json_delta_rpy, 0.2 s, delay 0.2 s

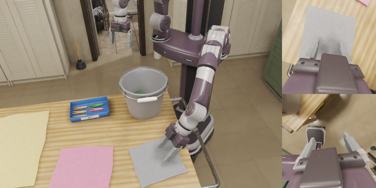R 374 -243 1045, 15 0 -99, 26 -96 4, 94. L 716 274 840, 48 -31 -82, -55 -84 0, 64. Camera 1236 605 1658, -59 -50 -63, -61 79 -5

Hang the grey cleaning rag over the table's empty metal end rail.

{"left": {"position": {"x": -0.2, "y": 0.7, "z": -3.8}}}
